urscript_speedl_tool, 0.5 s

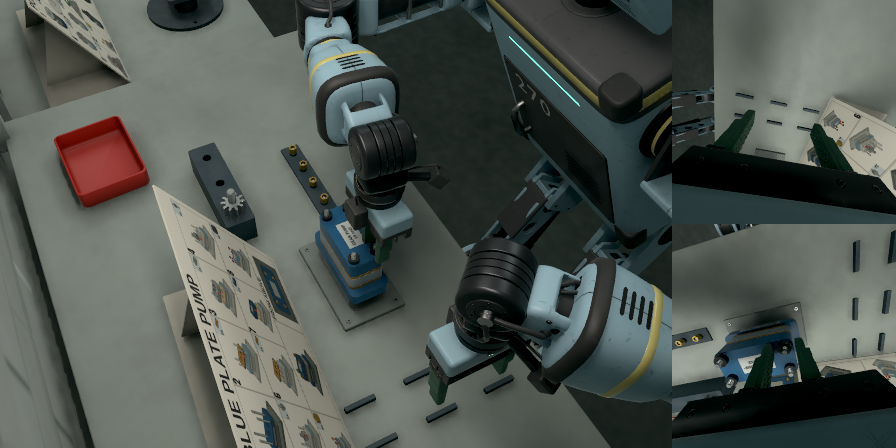R 49 855 622, 0 100 0, 44 0 -90, 30. L 152 795 378, 1 100 0, -89 0 -45, 78. Base. Camera 992, -1 79 61, 100 1 0

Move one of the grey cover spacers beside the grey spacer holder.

speedl(in_tool([0.000, 0.000, -0.006, 0.00, 0.00, 0.00]), a=5) # right
rq_move(255) # right
speedl(in_tool([0.000, 0.000, 0.000, 0.00, 0.00, 0.00]), a=5) # left
rq_move(74) # left
set_base([0.000, 0.000, 0.000])
